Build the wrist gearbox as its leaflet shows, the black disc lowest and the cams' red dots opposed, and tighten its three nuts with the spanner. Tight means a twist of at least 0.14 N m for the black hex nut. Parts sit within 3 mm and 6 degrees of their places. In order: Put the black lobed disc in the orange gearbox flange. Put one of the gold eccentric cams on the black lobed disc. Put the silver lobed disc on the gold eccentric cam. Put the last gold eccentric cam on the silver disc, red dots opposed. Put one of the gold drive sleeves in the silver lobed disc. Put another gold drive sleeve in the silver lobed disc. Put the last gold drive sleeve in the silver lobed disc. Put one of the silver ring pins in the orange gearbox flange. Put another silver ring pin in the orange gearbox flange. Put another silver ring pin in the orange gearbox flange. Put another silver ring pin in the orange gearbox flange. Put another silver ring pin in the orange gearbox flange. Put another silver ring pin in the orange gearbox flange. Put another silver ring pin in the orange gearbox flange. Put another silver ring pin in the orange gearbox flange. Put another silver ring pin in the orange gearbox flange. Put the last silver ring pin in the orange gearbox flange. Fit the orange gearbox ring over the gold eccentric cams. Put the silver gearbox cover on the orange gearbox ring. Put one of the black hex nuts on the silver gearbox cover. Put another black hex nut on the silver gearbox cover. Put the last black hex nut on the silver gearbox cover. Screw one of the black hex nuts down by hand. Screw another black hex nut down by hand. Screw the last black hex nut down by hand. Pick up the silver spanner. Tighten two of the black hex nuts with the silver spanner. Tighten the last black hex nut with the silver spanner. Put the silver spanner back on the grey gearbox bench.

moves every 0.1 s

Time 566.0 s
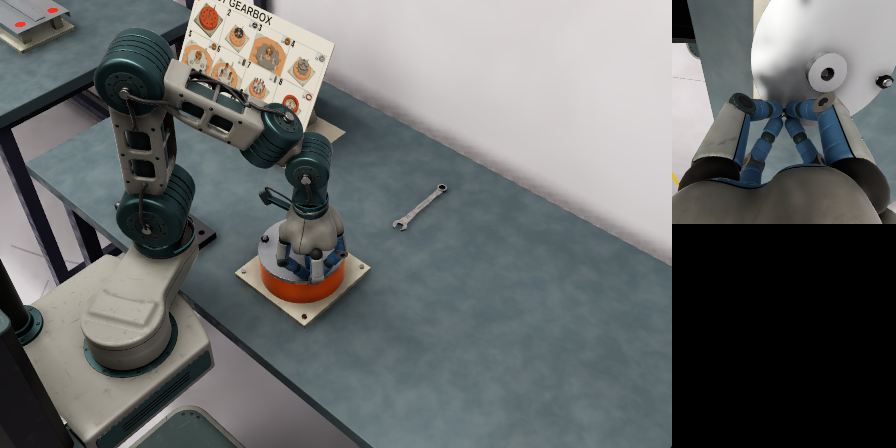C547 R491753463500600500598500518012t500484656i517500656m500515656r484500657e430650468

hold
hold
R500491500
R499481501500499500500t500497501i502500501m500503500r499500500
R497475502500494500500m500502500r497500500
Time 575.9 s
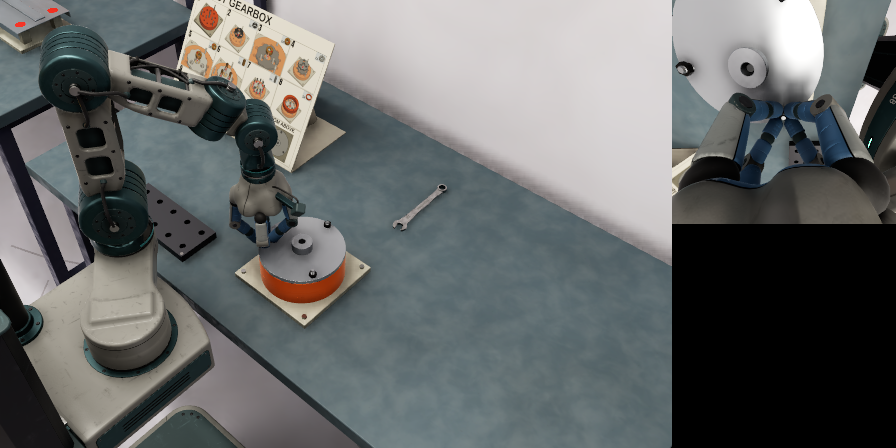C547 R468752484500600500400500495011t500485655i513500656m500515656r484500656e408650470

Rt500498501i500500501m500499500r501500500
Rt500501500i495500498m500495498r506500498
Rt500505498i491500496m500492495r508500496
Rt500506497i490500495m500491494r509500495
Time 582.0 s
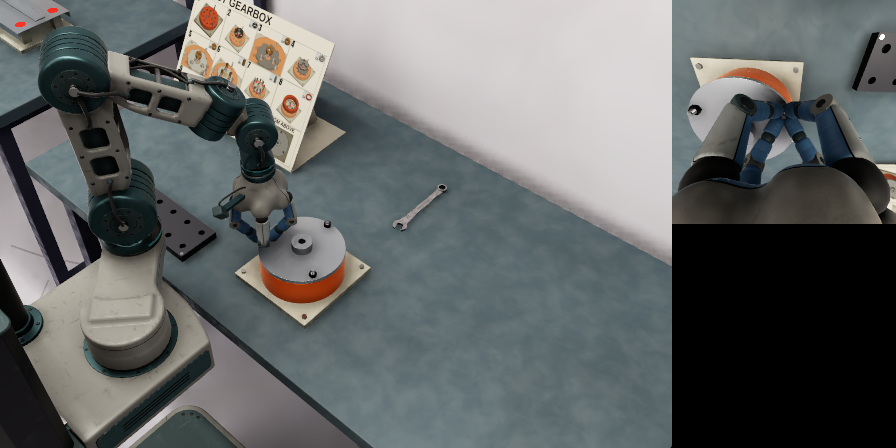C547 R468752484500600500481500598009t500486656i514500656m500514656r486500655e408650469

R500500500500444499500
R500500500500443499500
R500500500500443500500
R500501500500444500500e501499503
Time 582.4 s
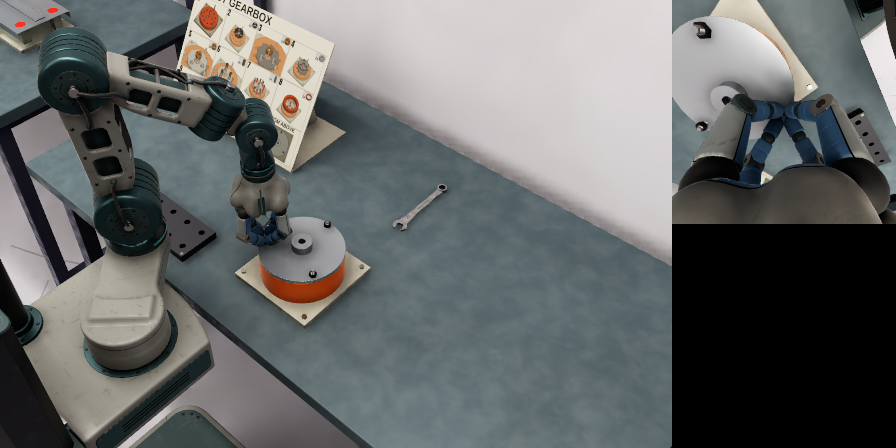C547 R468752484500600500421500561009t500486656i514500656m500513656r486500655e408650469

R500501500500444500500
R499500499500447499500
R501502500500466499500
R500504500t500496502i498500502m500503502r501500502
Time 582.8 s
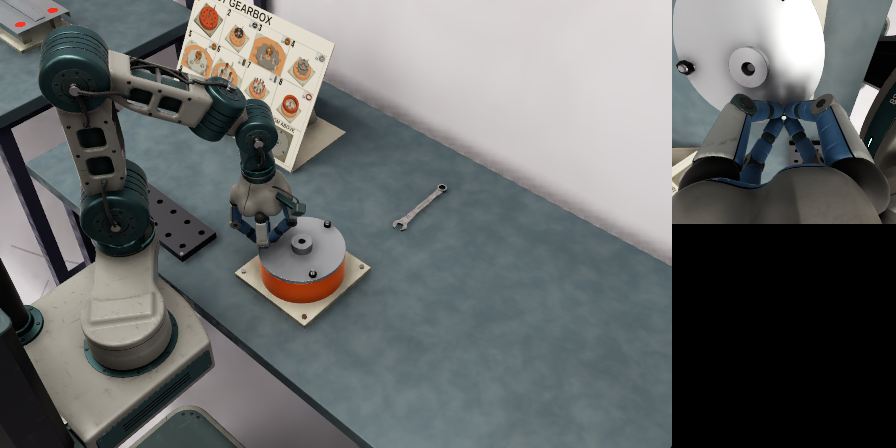C547 R468752484500600500400500494009t500486656i514500656m500514656r486500655e408650470

R500503500m500502501
Rt500499501i502500501m500501500r498500501
Rt500503498i497500497m500495497r503500497
R500502501500504500500t500506497i494500495m500491495r507500495
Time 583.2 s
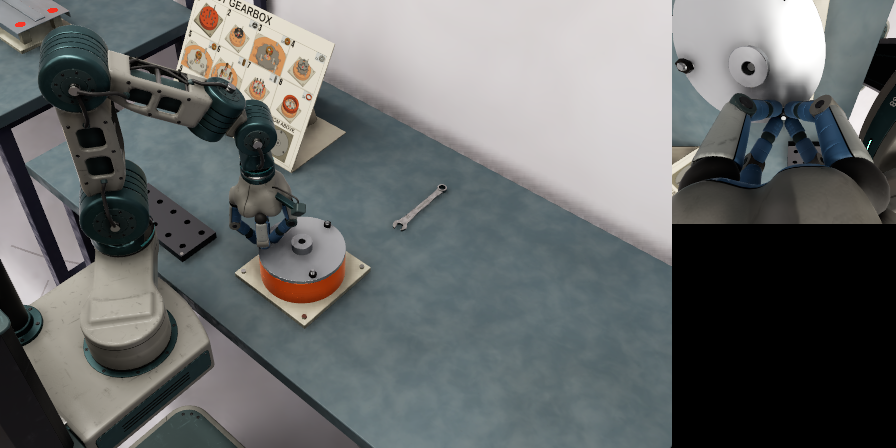C547 R468753484500600500400500495012t500484656i514500656m500514656r485500656e408650470

R500502500500525500500t500506497i492500495m500490495r508500495
R500501500500548500500i491500495m500490495r508500496
R501501500500559500500t500505498i492500496
R501501500500562501500
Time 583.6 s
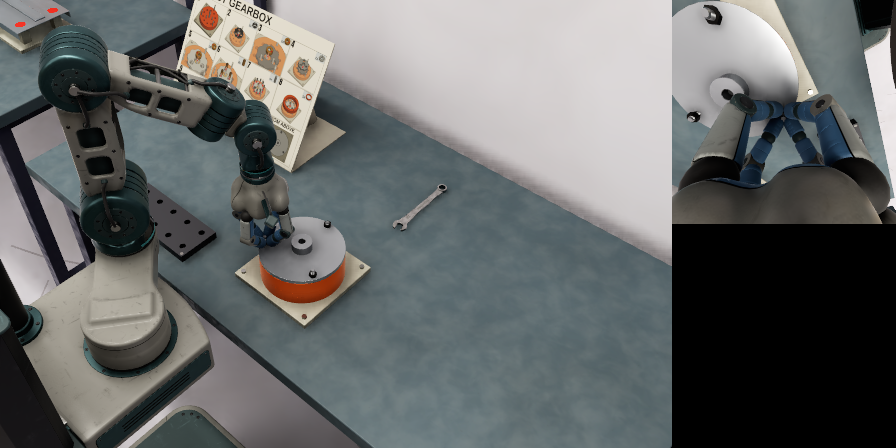C547 R468753484500600500418500557010t500485656i513500655m500513656r486500655e408650470

R501501500500562501500
R501501500500562500500t500504498i494500497m500492496r506500497
R500501500500563500500t500502499i497500499m500495498r503500499
R500501499500563500500
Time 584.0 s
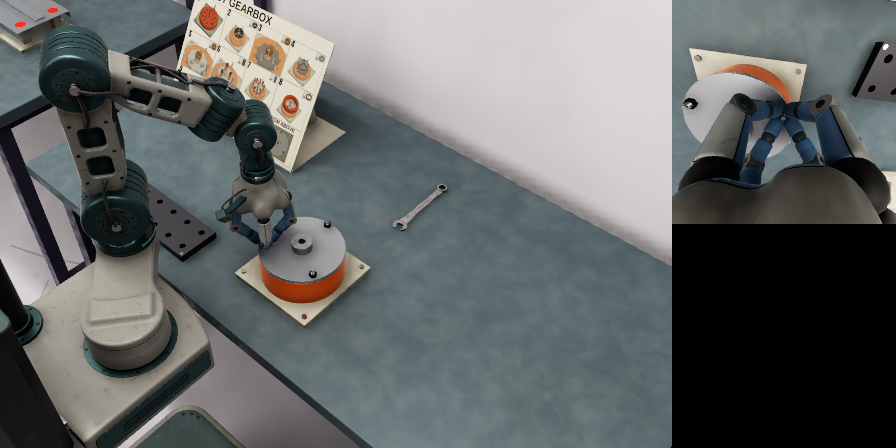C547 R468753484500600500494500600010t500485656i513500656m500514656r486500656e408650470

R500501499500562500500
R500501499500562500500
R500501499500562501500i496500498r504500498
R500501499500562501500
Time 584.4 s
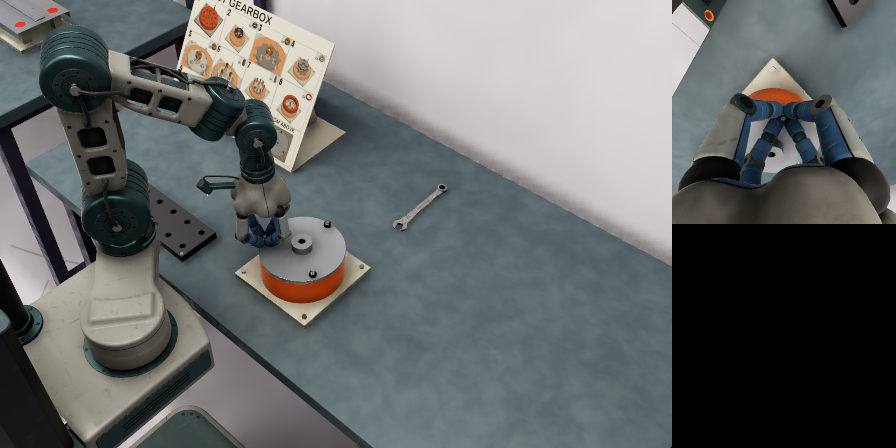C547 R468753484500600500574500567010t500485656i513500656m500514656r485500656e408650470

R500501499500562500500m500494497
R500501499500562500500
R500501499500562500500
R499501499501562500500
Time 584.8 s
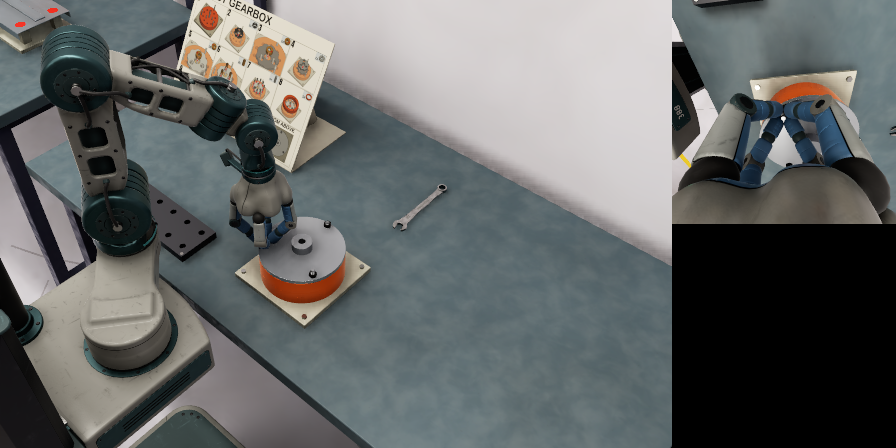C547 R469753484500600500600500496010t500485656i513500656m500514656r486500656e409650470

R499501499501562500500
R499501499500562501500
R499501500500561501500
R499501500500561500500
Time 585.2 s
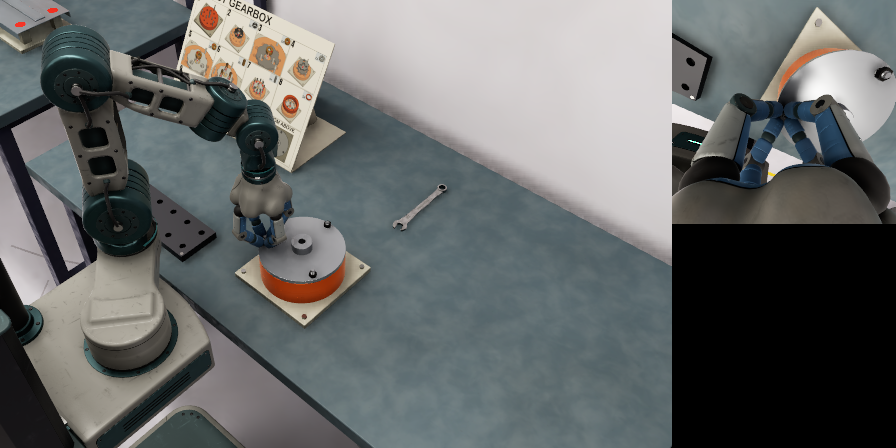C547 R469753484500600500550500413010t500485656i513500656m500514656r486500656e409650470

R499501500500562500500
R499501500500562500500
R499501500500561500500
R499501500500561500500
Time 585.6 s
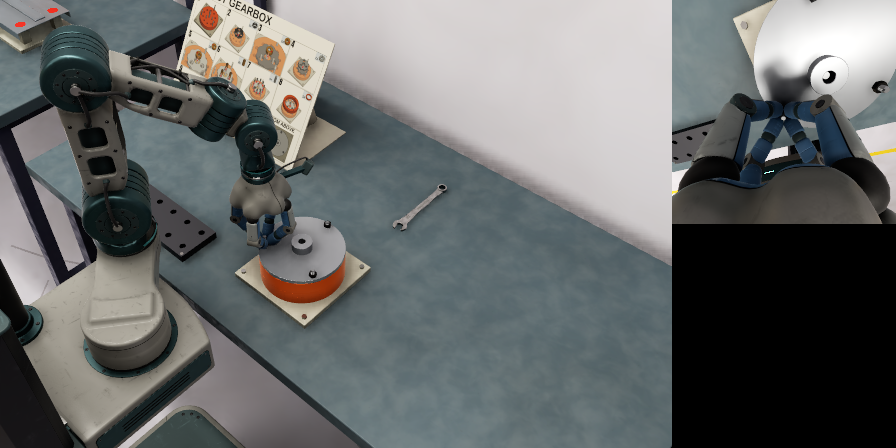C547 R468753484500600500463500407010t500485656i514500656m500513656r486500656e408650470

R500501500500561500500
R500501500500557500500i497500498m500496498r502500499
R500501501500536500500t500501500i499500500m500499500r501500500
R500501500500514500500t500499500i501500500m500501500r499500500
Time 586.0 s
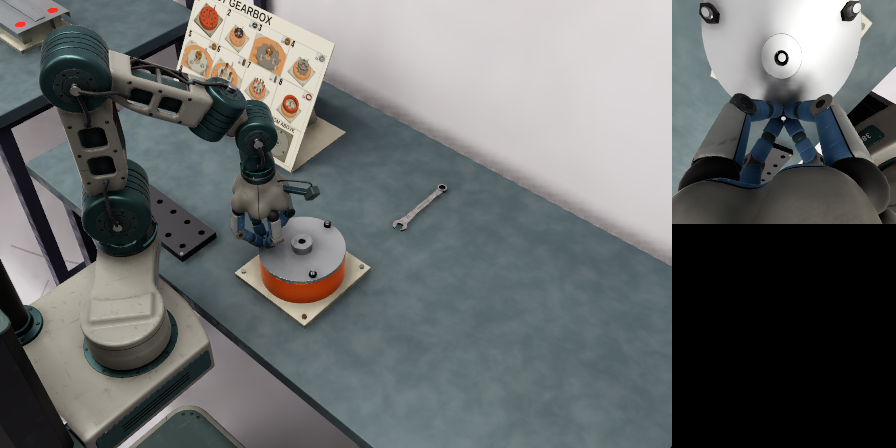C547 R468753484500600500414500449010t500485656i514500656m500514656r486500656e408650470

R500501500500502500500
hold
hold
hold
R500499500500475500500
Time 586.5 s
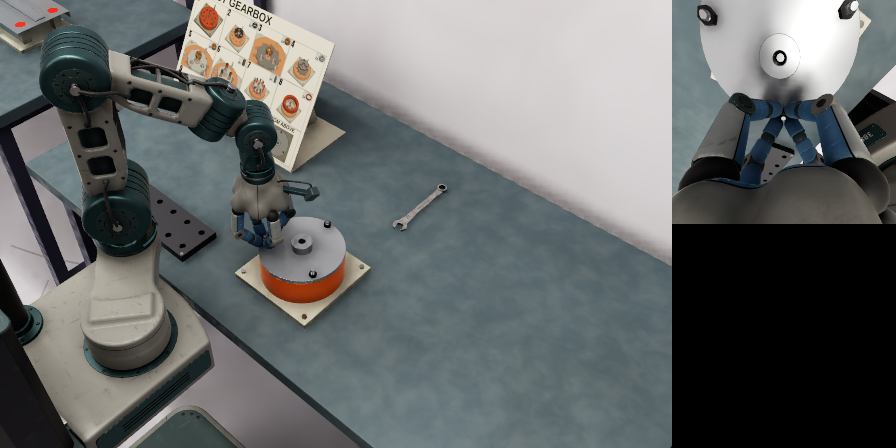C547 R468753484500600500414500450012t500484656i514500656m500514656r485500656e408650470

R500497500500450500500
R500497500500439500500
R500499500500439500500t500501500
R501500500500439500500
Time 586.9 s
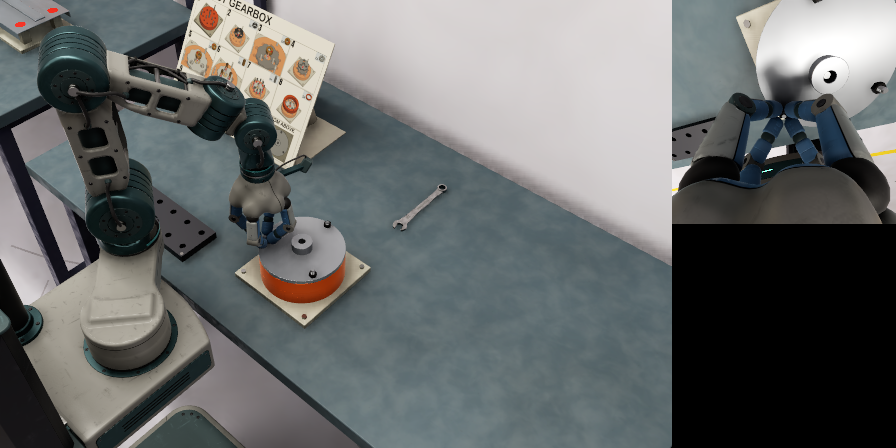C547 R468752484500600500487500401012t500484656i515500656m500515656r485500656e408650469

R501500500500439500500
R500500500500439500500t500499500i501500500m500502500r499500500
R500500500500439500500t500498501i503500501m500503501r498500501
R500500500500439500500
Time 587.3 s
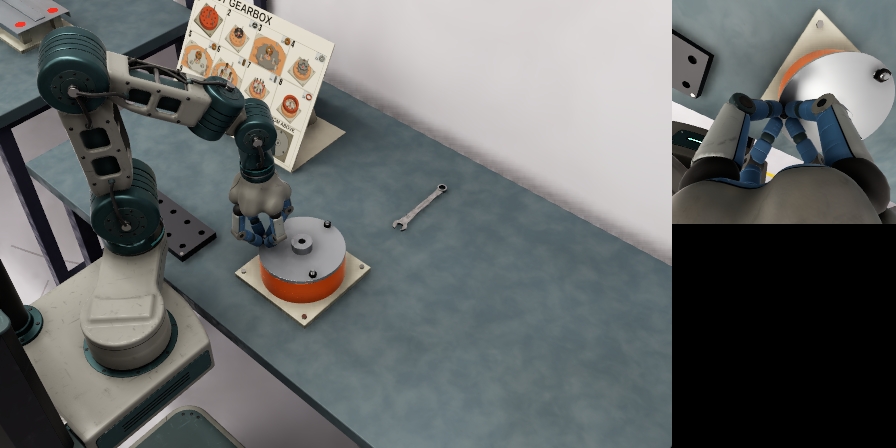C547 R468752484500600500561500421013t500484656i515500656m500516656r484500656e408650469

R500500500500439500500t500498501i503500501m500502501r498500501
R500500500500439500500i502500501r498500501e501500503
R500500500500440500500m500501501
R499500500500440500500
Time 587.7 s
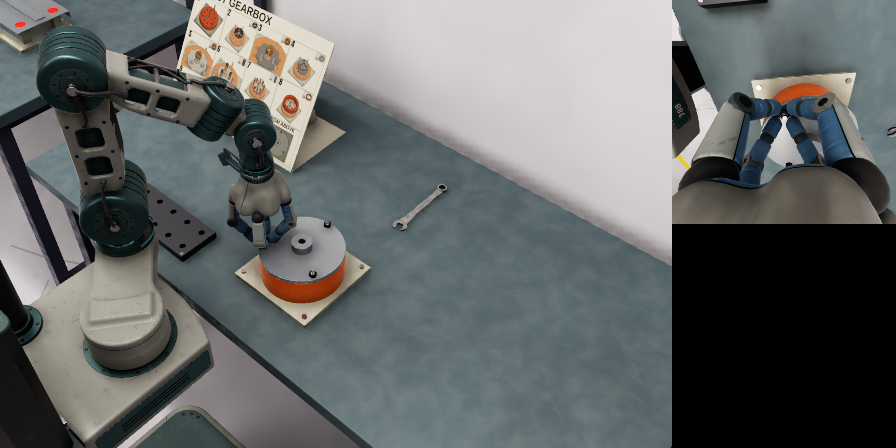C547 R468752484500600501600500508017t500482657i518500657m500518657r482500657e408650470

R501500500499439500500
R501500500499439500500
R499500500500439500500
R500500500500439500500
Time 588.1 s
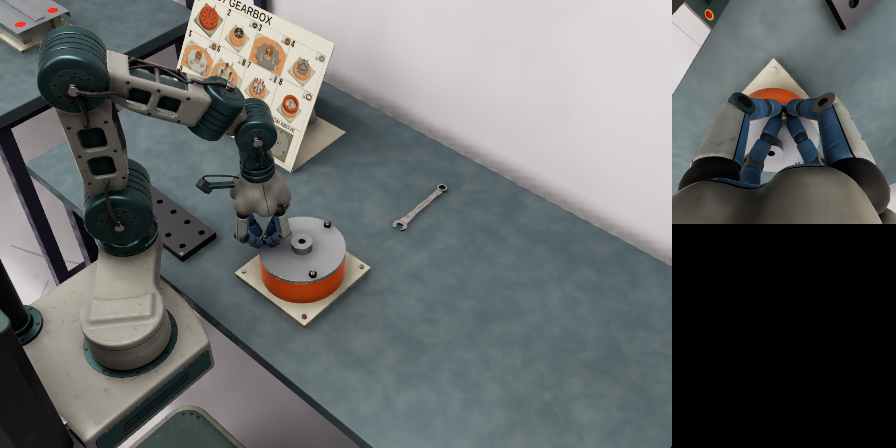C547 R468752484500600500556500583018t500482657i518500657m500518658r482500657e408650470

R501500500500439500500
R500500500500439500500
R500500500500439500500
R500500499500440500500
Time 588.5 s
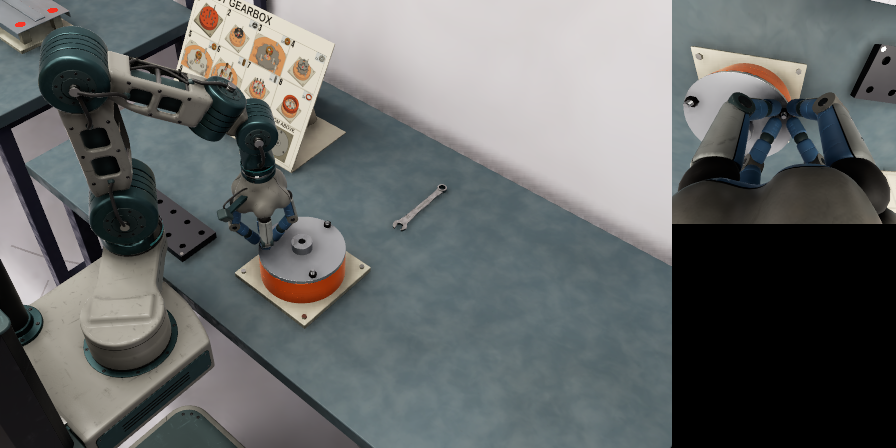C547 R468752484500600500470500595018t500482657i518500657m500518658r482500657e408650469

R500500500500439499500
R500500500500439499500
R500500500500439500500e500499503
R500500500500439500500
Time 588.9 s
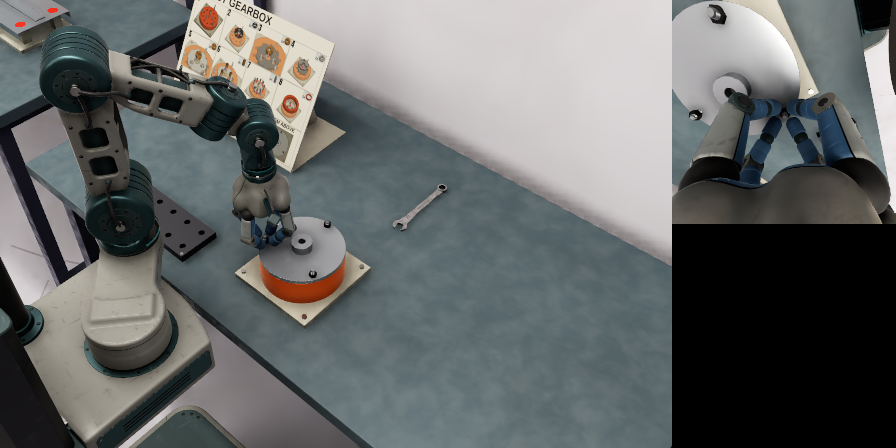C547 R469752484500600500412500547018t500482657i518500657m500518658r482500657e408650470

R499500499500443499500
R501502500500464499500
R501504500t500504500i495500500m500495500r504500500
hold
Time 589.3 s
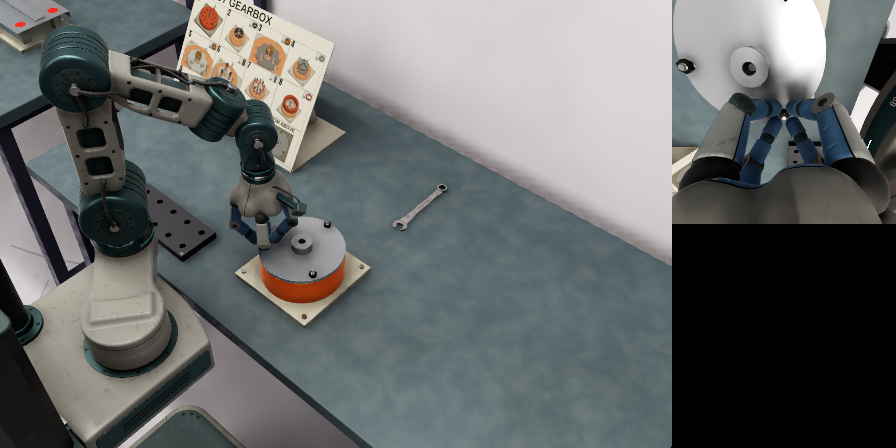C547 R468752484500600500400500494014t500484657i516500657m500516658r483500657e408650470

Rt500504500m500494499r504500500
Rt500504500i501500500m500494499r499500500
Rt500499500i499500500m500498499r501500500
Rt500502498i494500497m500494497r506500497
R500502500500504500500t500504498i491500496m500491495r509500496
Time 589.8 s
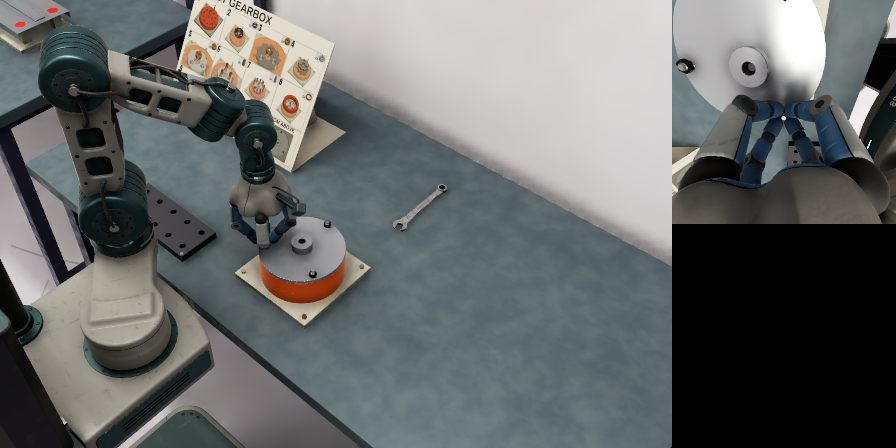C547 R468752484500600500400500495009t500486657i514500657m500514658r485500657e408650470

R500502500500525500500i492500497
R500502500500548500500i493500497m500492496r507500497
R500502500500559501500
R500502500500562501500
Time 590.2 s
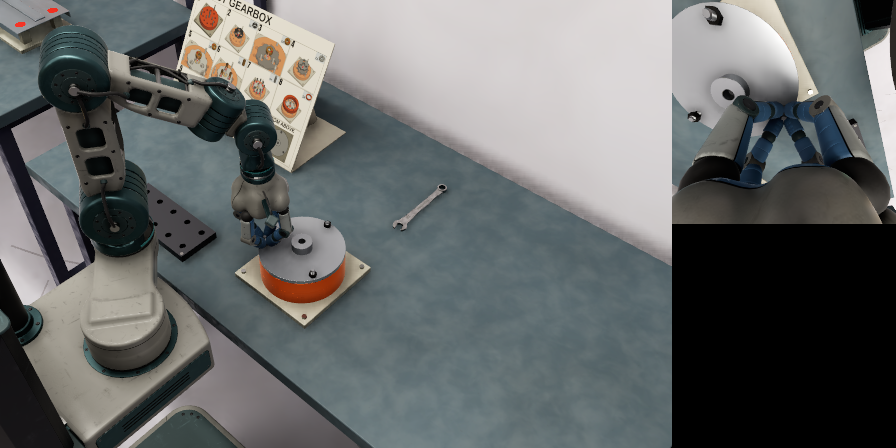C547 R468752484500600500418500557008t500487657i513500657m500513657r486500657e408650470

R500502500500563500500t500503498
R500502500500563500500
R501502501500562500500
R505502501500563500500
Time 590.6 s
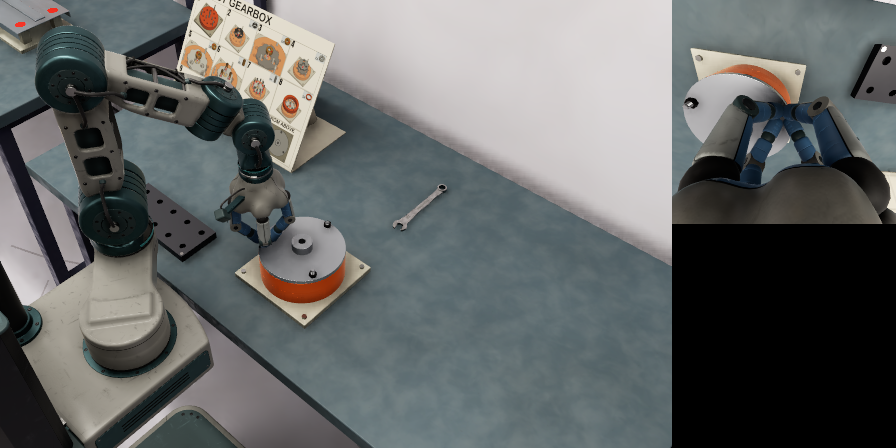C547 R468752484500600500493500600005t500488656i510500655m500511657r485500657e407650470

R502503500500563501500r507500497
R501503499500563500500m500495497r505500498
R501503499500563500500i496500498m500495498r503500499
R501503499500563501500
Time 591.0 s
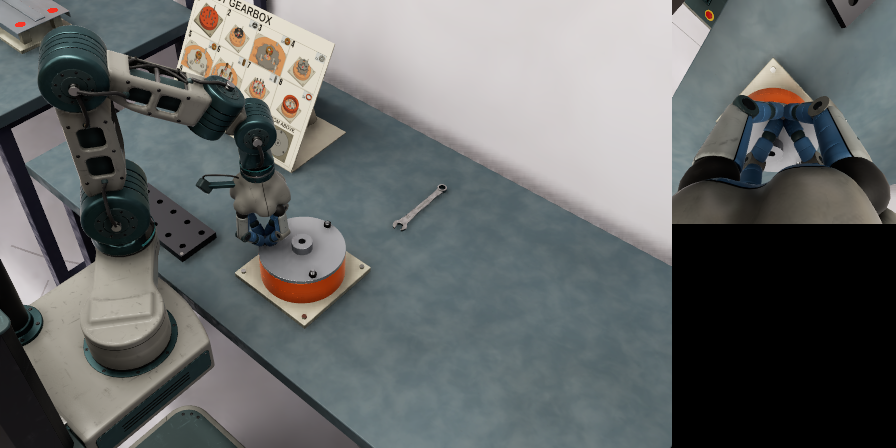C547 R468752484501600500574500567005t500488656i510500656m500511656r486500657e408650470

R501503499500562501500
R500503499500562500500
R500503498500563500500
R500503498500563500500t500503499i495499497m501496498r504499498
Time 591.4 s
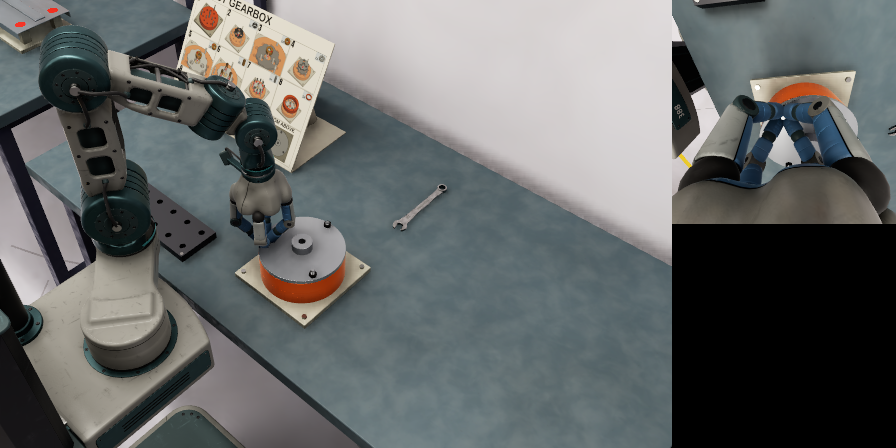C547 R468752484500600500599500485005t500488656i511500656m500511656r486500657e408650470

R500503499500562500500i495499497m501496498
R499503499500562500500i495499497m502496498r503499498
R499503499501562500500i495499498m502496498r503499499
R499503499501562501500i495499498m502495498r503499499
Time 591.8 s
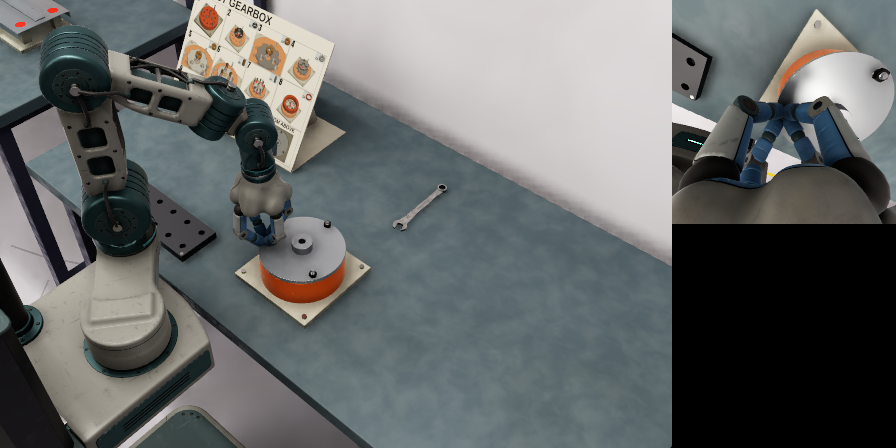C547 R469752484501600500550500414004t500488656i510500655m500511656r486500657e408650470

R499503499500563501500i495499497m502495498r503499499
R499503499500563501500i495499497m502495498r503499499
R498503500500562500500i495499497m502496498r503499499
R498503500500562500500m502496498r503499499
